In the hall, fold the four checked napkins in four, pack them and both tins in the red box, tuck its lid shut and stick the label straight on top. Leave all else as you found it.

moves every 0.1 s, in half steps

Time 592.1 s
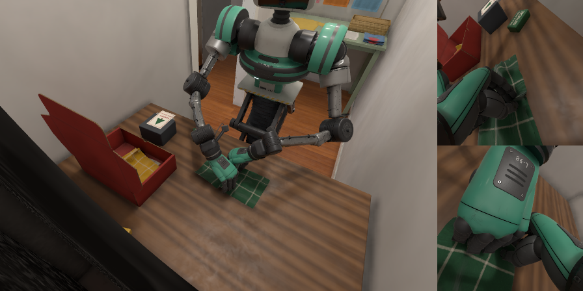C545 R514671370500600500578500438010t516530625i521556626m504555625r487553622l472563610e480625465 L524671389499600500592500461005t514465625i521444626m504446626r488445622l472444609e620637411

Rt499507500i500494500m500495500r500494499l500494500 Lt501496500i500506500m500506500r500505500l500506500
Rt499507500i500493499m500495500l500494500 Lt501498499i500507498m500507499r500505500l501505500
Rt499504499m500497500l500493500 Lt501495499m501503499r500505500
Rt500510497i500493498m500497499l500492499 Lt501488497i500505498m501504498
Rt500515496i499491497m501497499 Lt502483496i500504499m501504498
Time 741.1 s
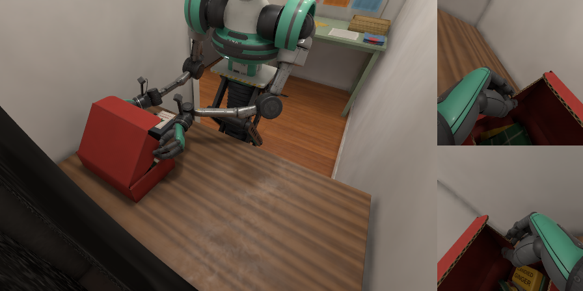C545 R395636417470515406404498530016t515531624i521563626m504561625r488558620l472558610e471634529 L450639379422521441440501580000t515460624i521447625m503447624r489452620l473450609e555626435

R511496519503496505500t500483500i500520497m500517500r500518501l500520500
R514496520503496508500t500482500i500517499m501521499r500519501l499517500
R524490520509490513500t500488500i500509501m501516500l501512500e494490541
R536484521516484520500t500494500m500507500r500509500e484484555
R541478521519482524500m500500501r500505500l501505499e479480561
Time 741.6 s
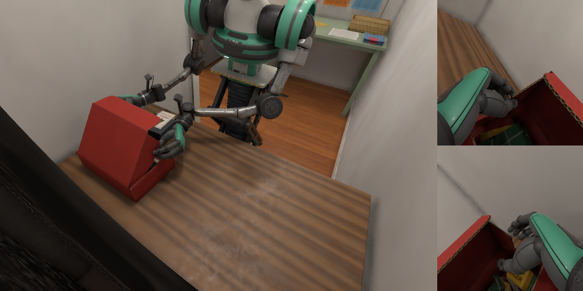C545 R401634422476519405403485522061t515510624i521585625m504586625r488582621l473584610e470632539 L450639379422521441440501580000t515460624i521447625m503447624r489452620l473450609e555626435

R544480521520482525500
R542480519521480524500i500499500m500499500
R541480518520480522500
R525486512512488514500 Lt502472486
hold
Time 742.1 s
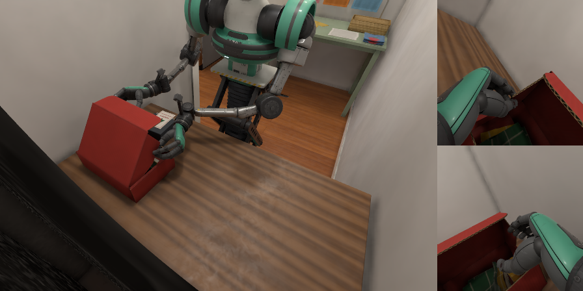C545 R412630427485532406406465503060t515509624i521584625m504584625r488585621l472587609e464626552 L450639379422521441440501580000t515460624i521447625m503447624r489452620l473450609e555626435

hold
R499500498
hold
Re532512490
Re563524479
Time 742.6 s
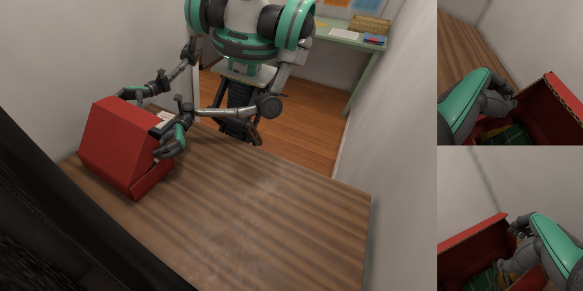C545 R412629427485531406406465503060t515509624i521584625m504584625r488585621l472587609e467626552 L450639379422521441440501580000t515460624i521447625m503447624r489452620l473450609e555626435

Re573524472
Re567520471
Re562514470
Re553512471
Re547508473
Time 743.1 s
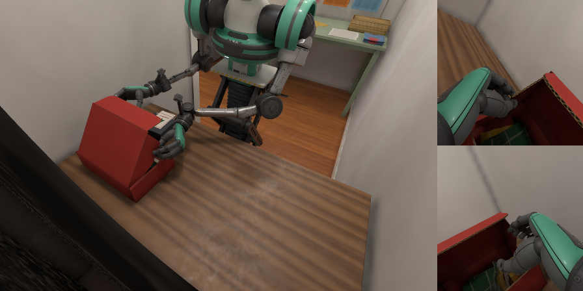C545 R412629427486531406406465503060t515509624i521584625m504584625r488585621l472587609e483631544 L450639379422521441440501580000t515460624i521447625m503447624r489452620l473450609e555626435

hold
hold
hold
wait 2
Re479498515
Re461494524
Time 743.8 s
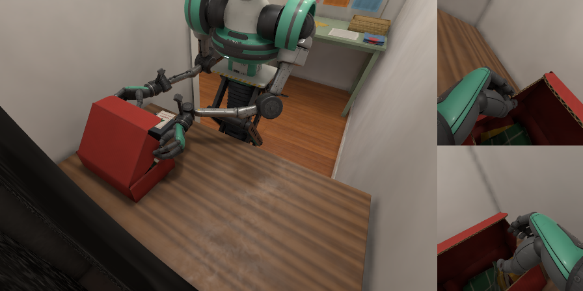C545 R412629427485531406406465503060t515509624i521584625m504584625r488585621l472587609e485632543 L450639379422521441440501580000t515460624i521447625m503447624r489452620l473450609e555626435

Re452490528
Re449486528
Re442484528
Re434480528
Re428476525
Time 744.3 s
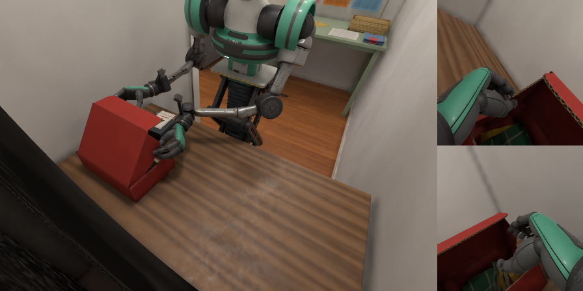C545 R412630427485531406406465503060t515509624i521584625m504584625r488585621l472587609e470628550 L450639379422521441440501580000t515460624i521447625m503447624r489452620l473450609e555626435

Re424470523 Lt501472487i498518492
R503498501501500504500e432470518
R511494502505500518500e465482512
R522490504510500529500
R528490505513500533500
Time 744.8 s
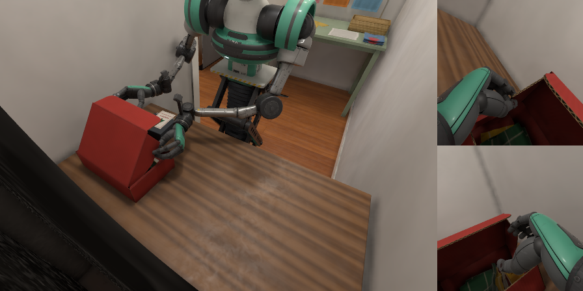C545 R414629428481533407411454502060t515509624i521584625m504584625r488585621l472587609e458623555 L450639379422521441440500580000t515460624i522447626m503448624r489452620l473450609e555626435

R528490505511500534500
R525490505511500534500
R523490506511500534500
R525490505511500534500
R525492505511500534500
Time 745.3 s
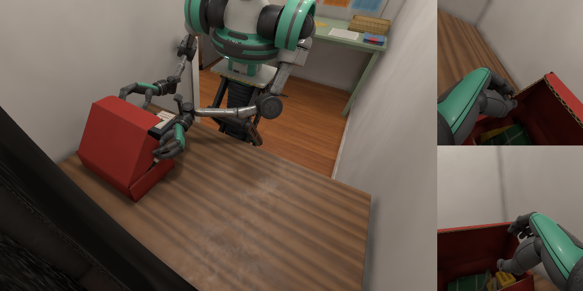C545 R420626429470535411429429496060t515509624i521584625m504584625r488585621l472587609e460622557 L450639379422521441440500580000t515460624i522447626m503448624r489452620l473450609e555626435

R525490505509500535500
R525490505508500533500
R525492505510500532500
R527486501513500533500
R529462485512496531500
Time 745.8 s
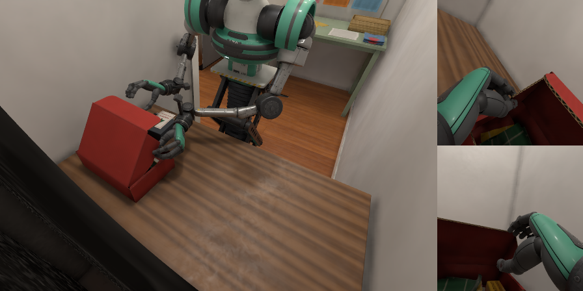C545 R427623430459533415454412488060t515509624i521584625m504584625r488585621l472587609e459620559 L450639379422521441440500580000t515460624i522447626m503448624r489452620l473450609e555626435

R528442471512492528500
R527432465514490527500e483504482
R527432465514490527500
R529432465514490527500
R520440465514492520500
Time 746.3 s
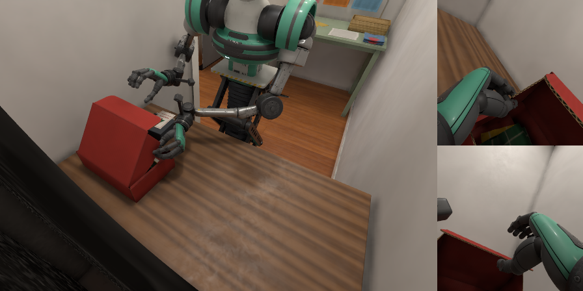C545 R435607422458533416479406474060t515509624i521584625m504584625r488585621l472587609e456622554 L450639379422521441440500580000t515461624i522447625m503448624r489452620l473450609e555626435

R508458458518496505500
R499478452524500489500
R495488450526500482500
R500500500500500500500 L500500500500500500500
hold
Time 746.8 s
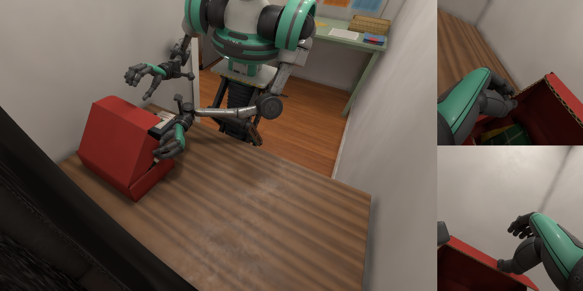C545 R436601415459541419480409464060t515509624i521584625m504584625r488585621l472587609e451623546 L450639379422521441440500580000t515461624i522448625m503448624r489452620l473450609e555626435

hold
hold
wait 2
Re523512499 Lt501471486i497518491m501507497
Re557526495
Re578534490 L500500500
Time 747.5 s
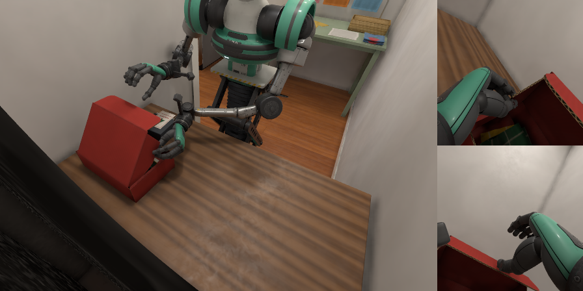C545 R435601415459541419479409464060t515509624i521584625m504584625r488585621l472587609e456626545 L450639379422521441440500580000t515461624i522448625m503448624r489452620l473450609e555627435

R500500500e581530488
Re577524486
Re569518484
Re562514484
Re550510485
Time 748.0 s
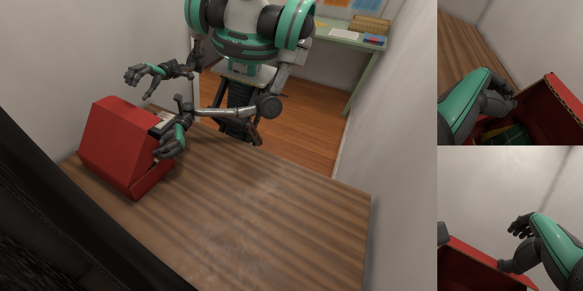C545 R435601415459541419479409464060t515509624i521584625m504584625r488585621l472587609e475632541 L450639379422521441440500580000t515461624i522448625m503448624r489452620l473450609e555626435

hold
hold
hold
R496496483508500494500
R493494466519500489500
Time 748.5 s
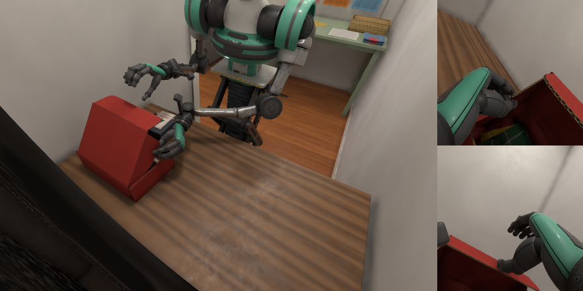C545 R435601414459543420478410463060t515509624i521584625m504584625r488585621l472587609e475632540 L450639379422521441440500580000t515461624i522448625m503448624r489452620l473450609e555626435

R492494457524500489500
R492496457524500489500
R493494458524500489500
R493494461524500489500
R496494476514500493500
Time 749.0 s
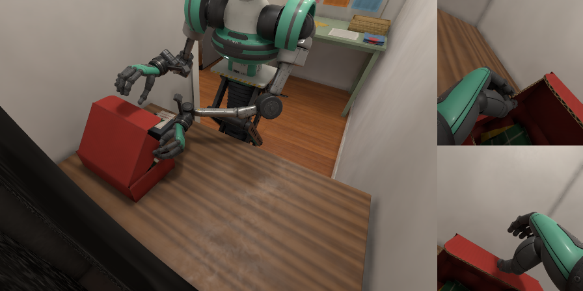C545 R433601403465564431469423444060t515509624i521584625m504584625r488585621l472587609e455630525 L450639379422521441440500580000t515461624i522448625m503448624r489452620l473450609e555626435

R499498491505500497500
hold
hold
hold
hold
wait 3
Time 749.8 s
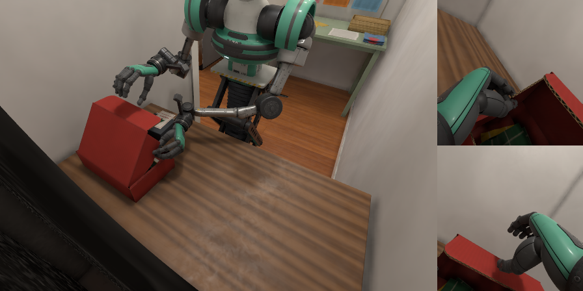C545 R433601402466566433468425443060t515509624i521584625m504584625r488585621l472587609e454629523 L450639379422521441440500580000t515461624i522448625m503448624r489452620l473450609e555626435

R503500486511502495500
R505504472521504488500
R507504464527504486500
R508506466527502486500
R508504466527502486500
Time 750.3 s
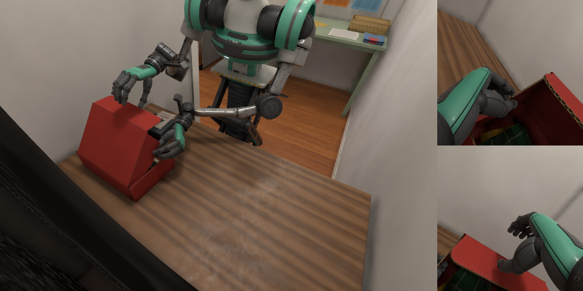C545 R435602396471579446461439431060t515509624i521584625m504584625r488585621l472587609e451627509 L450639379422521441440500580000t515461624i522448625m503448624r489452620l473450609e555626435

R506504467527504486500
R506504467527504486500
R507506468525502487500e486468437
R505510475519500489500e479470459
R501516484514500493500e481478476
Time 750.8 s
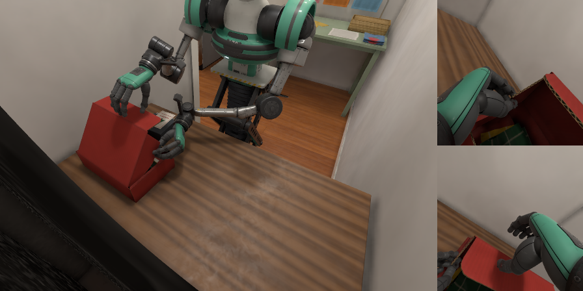C545 R437605388480592466453461421060t515509624i521584625m504584625r488585621l472587609e449621493 L450639379422521441440500580000t515461624i522448625m503448624r489452620l473450609e555626435

R500518490512502492500e491486484
R500518490512500492500
R502518489512500492500
R500518490512500492500e491488487
R501512494e488490493 Li498519491
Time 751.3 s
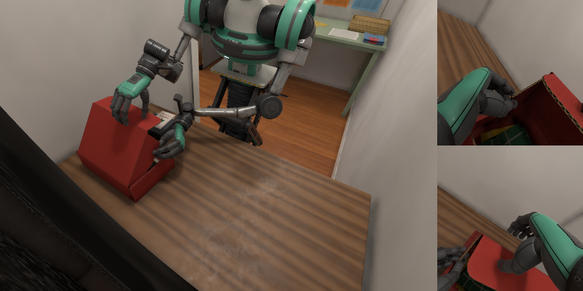C545 R437610386487596477451473417060t515509624i521584625m504584625r488585621l472587609e447617488 L450639379422521441440500580000t515461624i522448625m503448624r489452620l473450609e555626435

hold
hold
hold
L498498501t502477490i500514493m501505497
L497496502t500492497i500505498m500502499
L499494506t500501500i501500500m500499500r500499500l500499500
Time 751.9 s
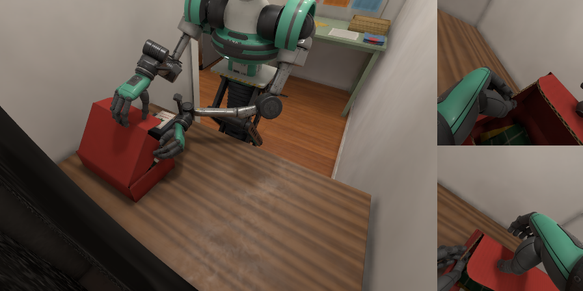C545 R437611386487597478451474417061t515509624i521584625m504584625r488585621l472587609e446617488 L450639379422521441440501580000t513461624i518447625m504447624r489452620l473450609e555626435

L501492509t501502500i501499500m500499500r500498500l500498500
L505492514t501501500i500499500m500498500r500497500l500497500
Rt501501500 L509492516t500502500i500499500m500498500r500497500l500497500
L512494518t500505500i500494500m500494500r500492501l500494500
L514494517t501510500i501489499m500489501r500489501l500485500
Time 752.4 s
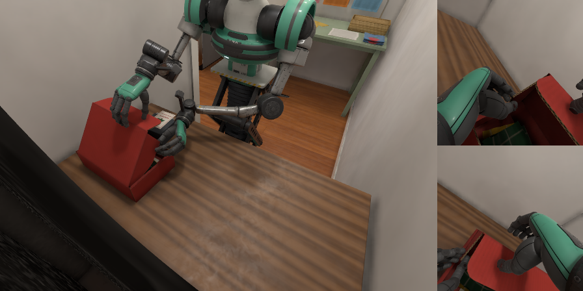C545 R437611386487597478451474417060t515509624i521584625m504584625r488585621l472587609e446617488 L451637383422521441440500580007t514465624i519442626m503443624r489447620l473445609e557628436

L514496517t501514500i502481498m500485501r500485501l500481500
L513496515t501517500i502482500m500483501r499483501l500484500
L513496515t500518500i501484500m501482500r499481501l500485500
L513498515t500518500i500486501m501484500r499479501l500482499
Rt501500501 L508498512t500518500i500485500m500483500r500483501l500481497
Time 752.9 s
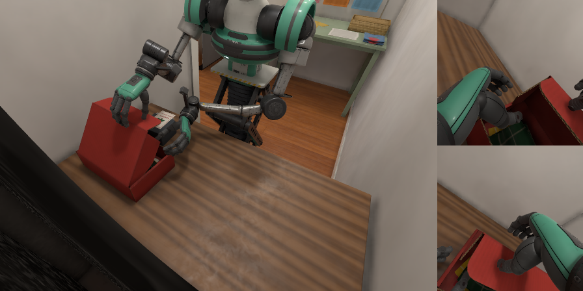C545 R437610386487597478451474417060t515510624i521584625m504584625r488585621l472587609e446617488 L455636387422521441440500580058t515490625i521416625m504417625r488419622l472417610e561629438

Lt501517500i500484500m500482500r500483499l500484495
L500500500t501516499i500487500m500482500r500484499l500487494
Lt500511498i500491499l500491495
Li500494499r500493500
Lr500495500
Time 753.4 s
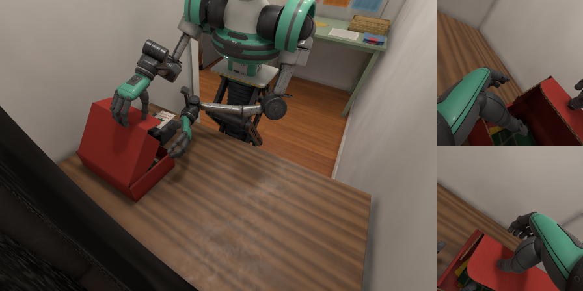C545 R437610386487597478451474417060t515510625i521584625m504584625r488585621l472587609e446617488 L455636388422521441440500580096t515512623i521398625m504394626r487396622l472396602e561629438

Rt501499499
L503498501
hold
hold
hold
hold
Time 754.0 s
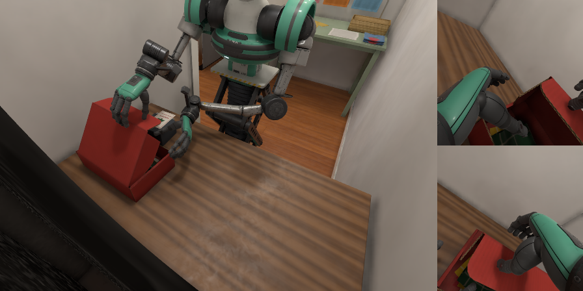C545 R437611386487597478451474417060t515509624i521584625m504584625r488585621l472587609e446617488 L456636388422521441440500580096t515512623i521394624m504394626r487393621l472396602e561629438

L521496488498502487500
L542492476496504473500e544498472
L553490471497506468500e555494467
L552490469497506468500e552492469
L552490469495506467500
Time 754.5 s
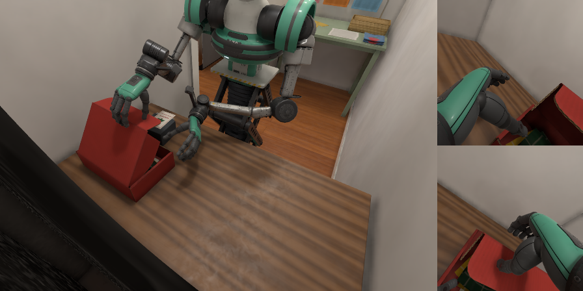C545 R437610386487597477451474417060t516509624i521584625m504584625r488585621l472587609e446617488 L466635382425536444445514582096t515512623i521394624m504394626r487393622l472396602e571628432

Rt499500500 L550492470495506467500
Rt499500501 L548492472497506468500
L546492471497508468500
L527496472495514472500
Rt499499500 L505500475491520477500e528476466
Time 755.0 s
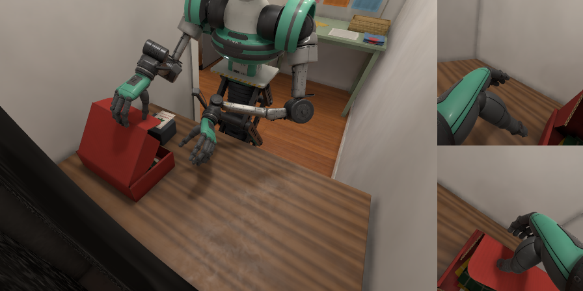C545 R438610386487597478450474417060t516510625i521584625m504584625r488585621l472587609e446617488 L477634375434554448459532585096t515512623i521394624m504394626r487393622l472396602e583625426

Rt499499500 L493502476490524478500e521472464
L491502477491526477500
L491502477493526478500
Rt498499499 L493502478493526478500
L493502478491526477500
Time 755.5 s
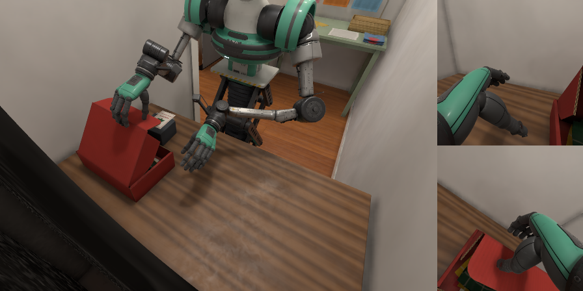C545 R437610386487597478450474417060t515509625i521584625m504584625r488585621l472587609e446617488 L475636369435564458487544589096t515512623i521394624m504394626r487393621l472396602e589618417

L491502477491526477500
L491502477493524478500
L491502477493524478500
L491502480491526477500
L493502478491526477500
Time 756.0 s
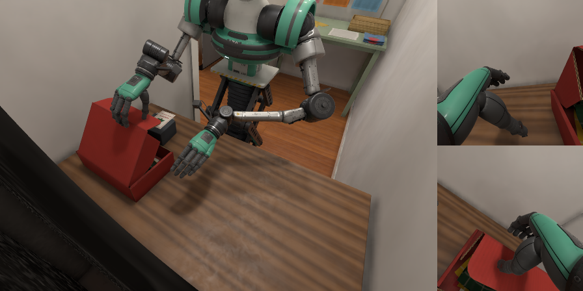C545 R437611386487597478450474417061t514509624i521584625m504584625r488585621l472587609e446617488 L473637364441574468517551584096t515512623i521394624m504394626r487393622l472396602e591610410

Rt500500501 L491502477493526478500
L490500478493526478500
L490502478491526477500
Rt501500500 L491502477491526477500e495456467
L493502478493526478500e492454467
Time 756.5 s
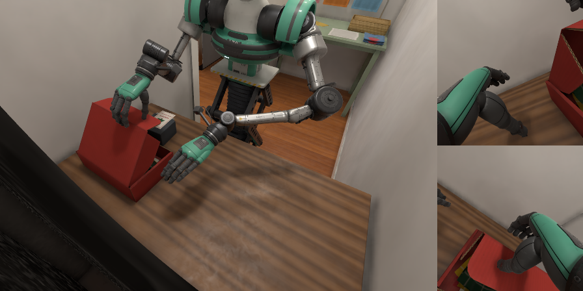C545 R437610386487597478450474417060t514509625i521584625m504584625r488585621l472587609e446617488 L471638358451583475547550573096t515512623i521394624m504394626r487393622l472396602e590601402

Rt501500499 L490504478493524478500
L476514473495524482500
L463522467497524485500
L456528465497524485500
L455528466497524485500
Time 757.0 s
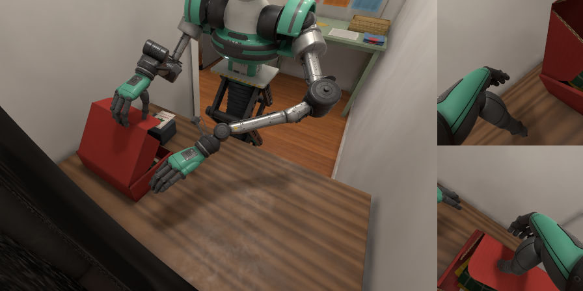C545 R437610386487597478451474417060t515509624i521584625m504584625r488585621l472587609e446617488 L464643350460590481570543557096t515512623i521394624m504394626r487393622l472396602e581591395

L455530466498524487500
L457530469498522487500
L465522473498518489500
L471518483497512492500
Rt501500501 L480516485498510494500
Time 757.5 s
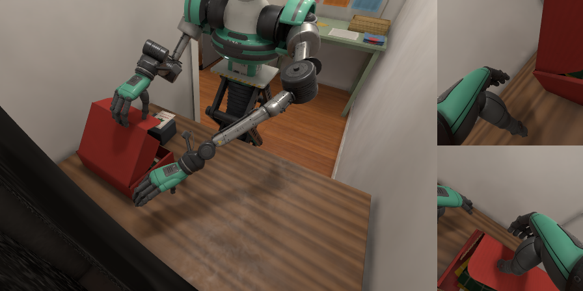C545 R437610386487597478451474417060t515509624i521584625m504584625r488585621l472587609e446617488 L455650343466593485583537542096t515512623i521394624m504394626r487393622l472396602e559576393

L481516484500510493500
L480506485498508494500
L475512505498508494500
L475520517499506496500
L475522520501506497500
